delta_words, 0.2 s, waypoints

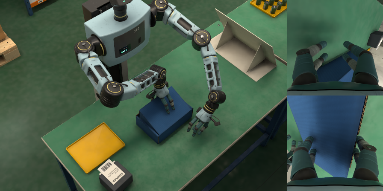R 80 1595 1158, 13 98 -15, -66 20 72, 103, tips 19 -61 133, 19 58 134, -19 58 133, -19 -61 133. L 242 1645 1018, -46 79 -40, -59 -61 -53, 39, tips 18 28 131, 19 -28 131, -19 -28 132, -19 28 131. Base. Camera 2500, -1 80 61, 100 1 0

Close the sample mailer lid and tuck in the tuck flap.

R left 12 down 5 away 8 tipaway 0 close 17t500504501i500498500m500497501r500505501 L down 1 tipaway 0 close 1t500500500i500500500m500500500r500500500 B500500500
